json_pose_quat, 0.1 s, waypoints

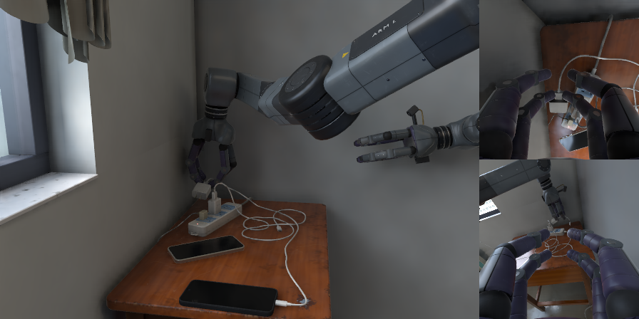R 564 -49 926, 62 76 -18, 72 -65 -27, 29, tips 22 -25 176, 22 24 176, -22 24 176, -22 -24 176. L 830 268 838, 18 4 -98, -73 -66 -16, 27, tips 22 23 176, 22 -23 176, -22 -15 176, -22 15 176. Camera -128 812 1132, 81 -55 -21, -56 -83 0
{"right": {"position": [0.564, -0.049, 0.926], "rotation": [0.352, -0.732, -0.231, -0.535], "gripper": 0.029, "thumb": [0.022, -0.025, 0.176], "index": [0.022, 0.024, 0.176], "middle": [-0.022, 0.024, 0.176], "ring": [-0.022, -0.024, 0.176]}, "left": {"position": [0.830, 0.268, 0.838], "rotation": [0.055, -0.909, 0.406, -0.073], "gripper": 0.027, "thumb": [0.022, 0.023, 0.176], "index": [0.022, -0.023, 0.176], "middle": [-0.022, -0.015, 0.176], "ring": [-0.022, 0.015, 0.176]}}

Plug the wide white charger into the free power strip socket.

{"right": {"position": [0.564, -0.048, 0.925], "rotation": [0.351, -0.729, -0.233, -0.540]}, "left": {"position": [0.830, 0.267, 0.844], "rotation": [0.063, -0.918, 0.377, -0.102], "middle": [-0.022, -0.002, 0.171], "ring": [-0.022, 0.001, 0.171]}}
